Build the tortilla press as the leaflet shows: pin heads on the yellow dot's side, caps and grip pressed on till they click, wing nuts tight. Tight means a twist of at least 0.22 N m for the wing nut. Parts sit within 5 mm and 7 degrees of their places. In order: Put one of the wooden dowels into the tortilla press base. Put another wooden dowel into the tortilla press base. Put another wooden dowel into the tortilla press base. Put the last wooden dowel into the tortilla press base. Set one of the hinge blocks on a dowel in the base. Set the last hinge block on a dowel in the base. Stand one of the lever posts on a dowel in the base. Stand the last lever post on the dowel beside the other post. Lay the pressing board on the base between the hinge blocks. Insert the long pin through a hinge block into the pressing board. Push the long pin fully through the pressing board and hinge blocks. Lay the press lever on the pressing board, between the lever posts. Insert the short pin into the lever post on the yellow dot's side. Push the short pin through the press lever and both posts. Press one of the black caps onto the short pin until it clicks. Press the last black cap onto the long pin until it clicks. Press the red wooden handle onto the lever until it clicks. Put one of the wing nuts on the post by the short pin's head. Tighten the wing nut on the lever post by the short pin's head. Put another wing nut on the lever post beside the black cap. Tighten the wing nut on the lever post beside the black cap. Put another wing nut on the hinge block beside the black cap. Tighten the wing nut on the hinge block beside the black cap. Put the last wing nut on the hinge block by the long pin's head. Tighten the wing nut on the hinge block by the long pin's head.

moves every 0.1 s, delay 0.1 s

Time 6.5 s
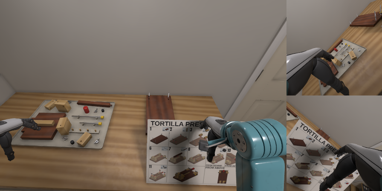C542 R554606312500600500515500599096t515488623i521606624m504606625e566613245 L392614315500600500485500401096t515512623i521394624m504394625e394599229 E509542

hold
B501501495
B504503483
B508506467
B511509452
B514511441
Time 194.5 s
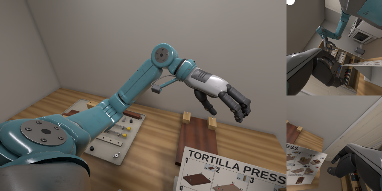C535 R605551254500600500575500566007t515531624i515563625m507544574e616544185 L551560317560578483457550576056t515489625i524417625m506418626e464583339 E549535

L451542488500496501500
L454547492500495502500
L456550496501495502500
L457552500501495503500
L458553504502494503500e457516440
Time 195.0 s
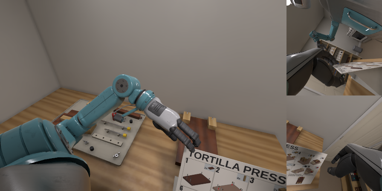C535 R605551253500600500575500566007t515531624i515563625m507544574e616544185 L525582311560579487451549573056t515489625i524417625m506418626e430594322 E549535

L457551508502493504500e465511439
L456550512503492504500e470505442
L455548516503492504500
L454546519503491505500
L452542524503491505500
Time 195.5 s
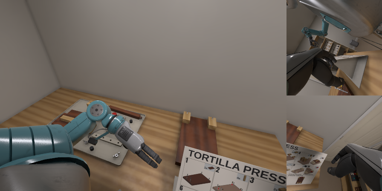C535 R605550253500600500575500566007t515531624i515563625m507544574e616544185 L502607315557582498441543568056t515489625i524417625m506418626e412599291 E549535

L450538528504491505500
L449533532504490505500
L449528534504490506500
L449522537505490506500
L448516540505489506500
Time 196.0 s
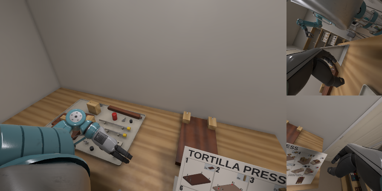C535 R605550253500600500575500566007t515531624i515563625m507544574e616544185 L476625329550586511428534560056t515489625i524417625m506418626e406595279 E549535

L448510543505489505500
L449505544505489506500
L451499545505488506500
L451495546505488506500
L453492546506487507500e493485521
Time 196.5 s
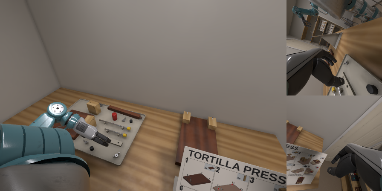C535 R605550253500600500575500566007t515531624i515563625m507544574e616544185 L450629351538588527415522548056t515489625i524417625m506418626e403591284 E549535

L455490545507487507500e493484519
L460490540507485508500
L466491535507484508500
L475497526507486508500
L484504516506489506500
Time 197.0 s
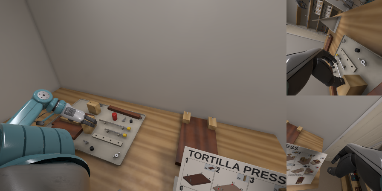C535 R605550253500600500575500566007t515531624i515563625m507544574e616544185 L428624373519588543404507528056t515489625i524417625m506418626e400585293 E549535

L492506507504493503500
hold
hold
hold
L500509506
